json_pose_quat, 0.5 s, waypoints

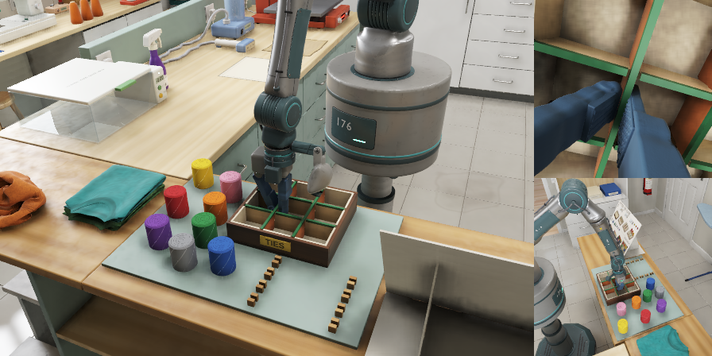R 516 59 43, 0 0 -100, -34 94 0, 4. Base. Camera 1172 685 703, -59 -60 -53, -70 72 -4
{"arm": {"position": [0.516, 0.059, 0.043], "rotation": [0.000, 0.171, -0.985, 0.000], "gripper": 0.004}, "base": [0.000, 0.000, 0.000]}

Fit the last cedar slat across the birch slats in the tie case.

{"arm": {"position": [0.516, 0.059, 0.041], "rotation": [0.002, 0.173, -0.985, 0.000], "gripper": 0.019}, "base": [0.001, -0.001, 0.001]}
